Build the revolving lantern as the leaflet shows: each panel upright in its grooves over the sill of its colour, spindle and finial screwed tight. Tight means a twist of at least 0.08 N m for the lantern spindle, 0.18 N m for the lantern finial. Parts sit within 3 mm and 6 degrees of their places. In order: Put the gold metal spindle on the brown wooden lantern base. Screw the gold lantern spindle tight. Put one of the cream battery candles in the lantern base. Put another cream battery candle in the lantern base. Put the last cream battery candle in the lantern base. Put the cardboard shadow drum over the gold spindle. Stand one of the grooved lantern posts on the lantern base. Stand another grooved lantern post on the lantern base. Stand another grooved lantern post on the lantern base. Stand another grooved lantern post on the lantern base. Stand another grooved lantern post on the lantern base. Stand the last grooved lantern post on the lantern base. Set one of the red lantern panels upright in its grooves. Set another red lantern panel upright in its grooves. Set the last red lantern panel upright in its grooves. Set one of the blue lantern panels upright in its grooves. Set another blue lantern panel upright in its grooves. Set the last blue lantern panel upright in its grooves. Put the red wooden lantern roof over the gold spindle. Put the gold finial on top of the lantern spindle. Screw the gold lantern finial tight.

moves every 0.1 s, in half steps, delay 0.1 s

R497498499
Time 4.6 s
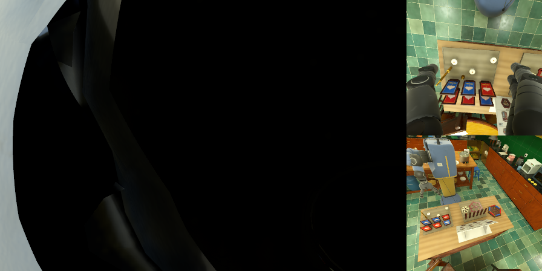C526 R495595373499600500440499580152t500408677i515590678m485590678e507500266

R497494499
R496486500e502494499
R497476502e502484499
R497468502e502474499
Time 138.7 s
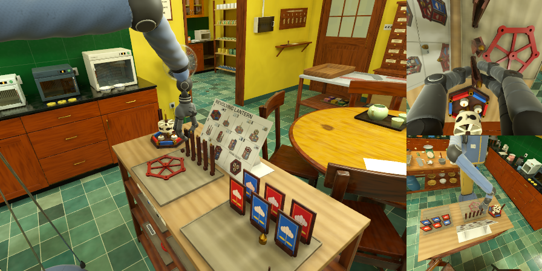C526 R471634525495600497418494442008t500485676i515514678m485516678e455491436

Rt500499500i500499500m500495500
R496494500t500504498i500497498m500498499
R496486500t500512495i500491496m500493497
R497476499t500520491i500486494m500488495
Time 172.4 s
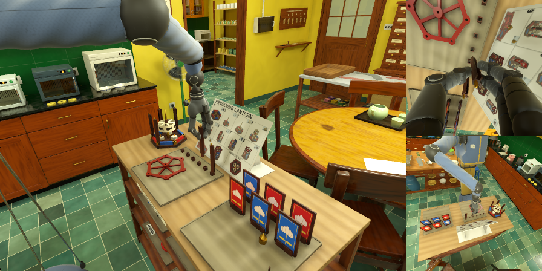C526 R489620501503600503563496577006t500485676i515515678m485511677e463495400

R459488604495412503500e479480613
R458490602498412504500e471482618
R457492601498412504500e467486613
R458488602499412503500e461486615
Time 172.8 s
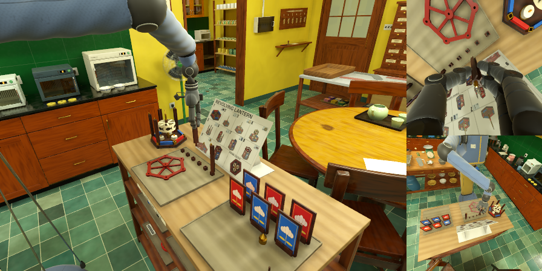C526 R481617523500600501504499600006t500485676i515515678m485511677e459489424

R458490602499412503500e455488616
R457494603500412504500e447490619
R458492605500412504500i500482492m500488495e440494621
R459492604500412504500e431494622
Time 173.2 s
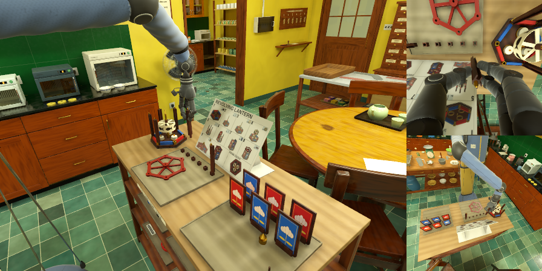C526 R473616545497600499442498582006t500485676i515515678m485511677e450485448

R458498602503412505500
R461506598503414505500
R465524584504428502500e429548597
R471540566504444502500e438574577
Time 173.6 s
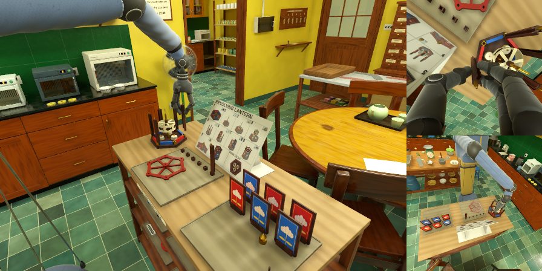C526 R465616567493600498405494530006t500485676i515515678m485511677e434484472

R484546534503468501500e463580547
R492542510502488499500e481568522
R498526497
hold
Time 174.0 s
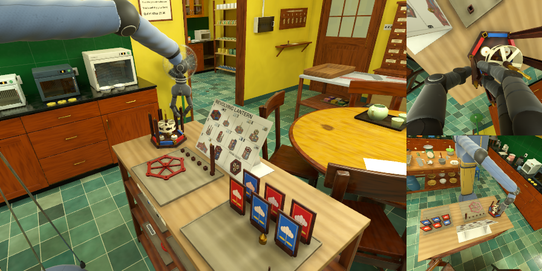C526 R461625576492600497400492503006t500485676i515515678m485511677e427497482

hold
hold
hold
R496500500502504499500
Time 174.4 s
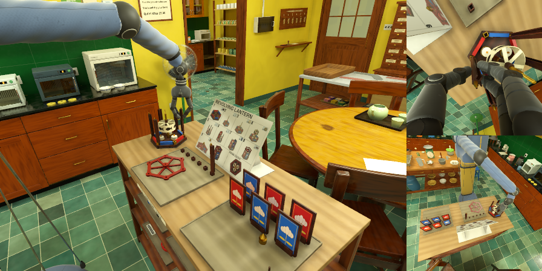C526 R461626576493600498400493503006t500485676i515515678m485511677e427498482

R497502499
R496504498
R494506499
R494510499
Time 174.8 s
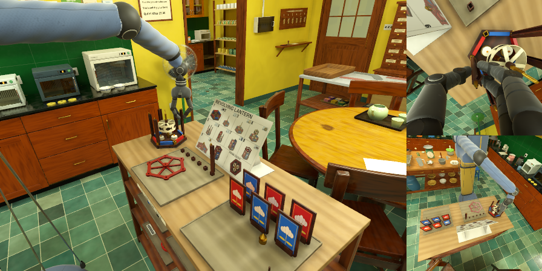C526 R461627576493600499400493505006t500485676i515515678m485511677e428499481

R496514500
R497514499
R497514499
R496512498
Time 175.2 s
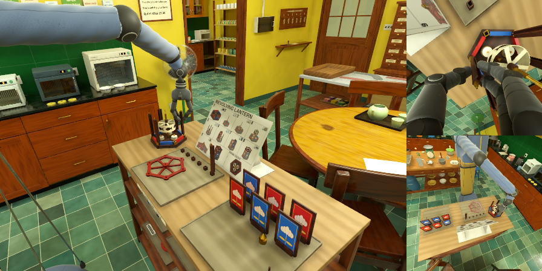C526 R461630576493600498400493505006t500485676i515515678m485511677e427501482

R494506499
hold
hold
hold
R497500499t500510496i500490496m500494498
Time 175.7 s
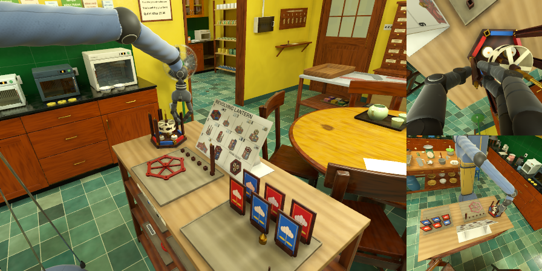C526 R461632576493600499400493505006t500485676i515515678m485511677e427502482

Rt500499500i500499500m500499500
Rt500498500i500501500m500501500
R496500498t500498500i500502500m500503500
Rt500497500i500504500m500504500
Rt500492500i500508499m500512500
Rt500491500i500508499m500512500
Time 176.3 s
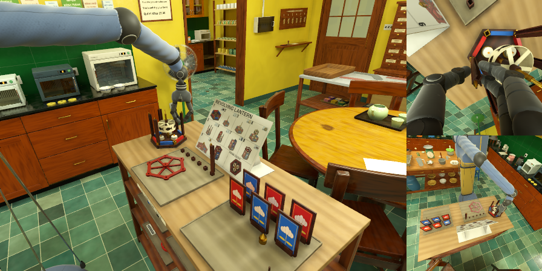C526 R461633576493600499400493505012t500481676i515519678m485513677e427503482

Rt500495501i500505500m500509501
hold
Ri500499500
R497484499i500499500
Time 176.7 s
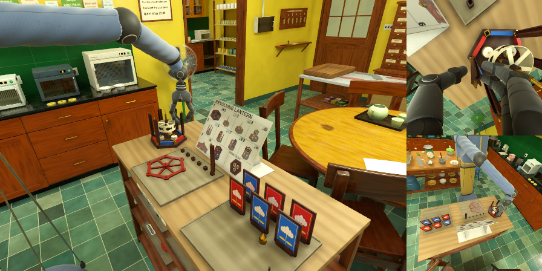C526 R461633576493600499400493505028t500474677i515525678m485524678e427503482

R497464499
R497434499
R496410498
R499402491
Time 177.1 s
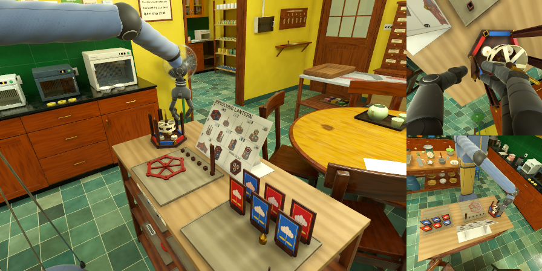C526 R461626576493600499400493505028t500474677i515525678m485525678e428498480

R504418481498496501500
R516442454498490501500
R530464424498484501500e538458445
R543482397500480500500
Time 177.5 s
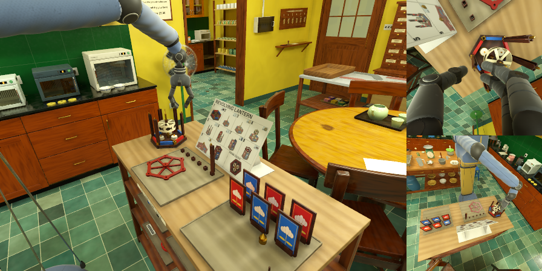C526 R463609571494600499400494502028t500474677i515525678m485525678e433485473

R548498382500476500500
R550508378501476502500
R549510379499476503500e550502407
R549510379498476501500e545508407
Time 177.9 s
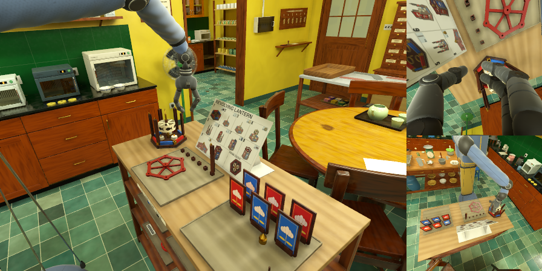C526 R473608548494600498401494485028t500474677i515525678m485525678e446476452

R547512380500476500500e541508408
R547510380500476500500e539518402
R549510379498474501500e533518403
R549512379498474501500e528518409
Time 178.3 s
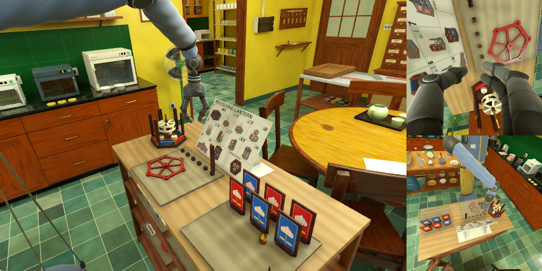C526 R484610522495600498406494468028t500474677i515525678m485525678e456477429

R550510381500476500500e524520404
R546510383500478500500e520520412
R544510389498478501500
R536506411500482500500
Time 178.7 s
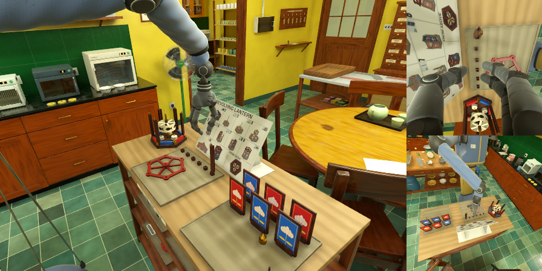C526 R494613499495600498412495453028t500474677i515525678m485525678e462479407

R524504437500488500500e507520451
R512500464497492499500e505528471
R503500486
hold
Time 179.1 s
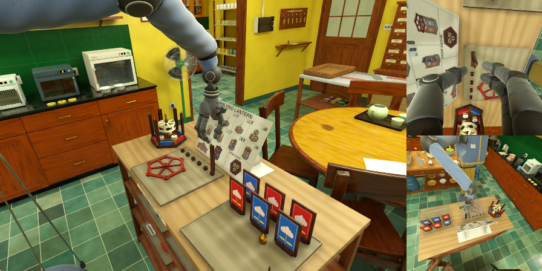C526 R502615482495600497419494442028t500474677i515525678m485525678e463481395

R496496500500500500500
hold
hold
R496518500
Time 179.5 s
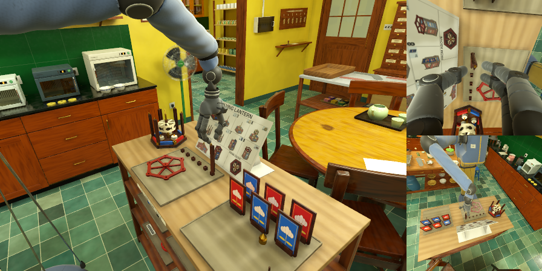C526 R502615481495600497419494442028t500474677i515525678m485525678e463482394

R497542499t500502500i500497500m500497500
R497562499t500504499i500498500m500497499
R498566501i500497500m500496500
R496560500t500504499m500498500
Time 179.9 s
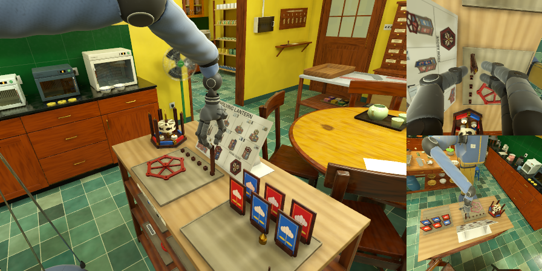C526 R502623481495600497419494442024t500476677i515523678m485523678e463487396

R496544500t500506498i500496499m500495499
R494522499t500504500i500495500m500495500
R496506500t500503501m500495500
Rt500502502i500496501m500496501
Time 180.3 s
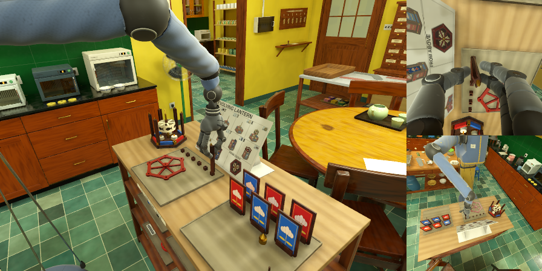C526 R502634481495600496419494442015t500482675i515519677m485518678e464493398

Rt500503500i500496500m500495500
R497498499t500505500i500495500m500495500
Rt500506500i500495500m500494500
Rt500499500i500495500m500498500
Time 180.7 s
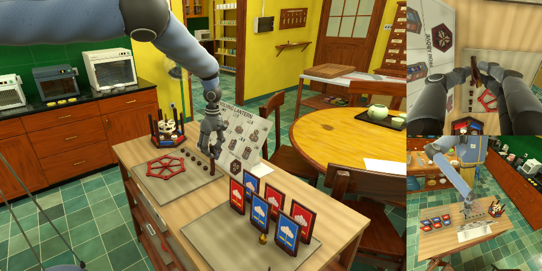C526 R502634481495600497419494442007t500484677i515515678m485513678e464494398

R497494499t500505498i500496499m500496498
R496486500t500513494i500491496m500490495
R497476502t500521489i500487493m500485493
R497468502t500521489i500486493m500485493
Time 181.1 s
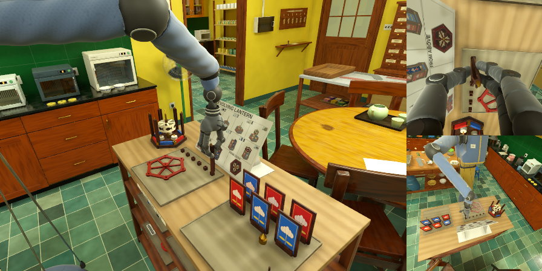C526 R502633481495600497419494442004t500485677i515512678m485512678e464493398

R497468499t500521490i500485494m500484493e499486503
R497478499e500488504
Rt500520491i500485494
hold
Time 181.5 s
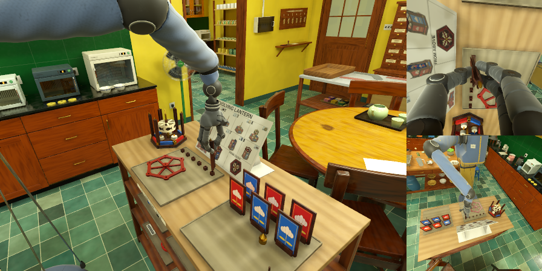C526 R502628481495600497419495442002t500487676i515512678m485511678e464489397

hold
R493474507500498500500
R484454520500490500500
R465446546499474498500
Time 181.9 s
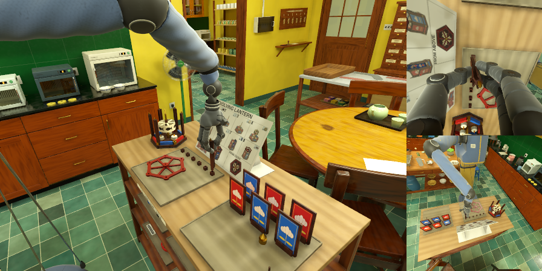C526 R502627482495600497419494441002t500487676i515512678m485511678e463488397

R444452576499460498500
R430464599499450498500
R423478606500442500500e482478594
R420488610500440500500e477480602
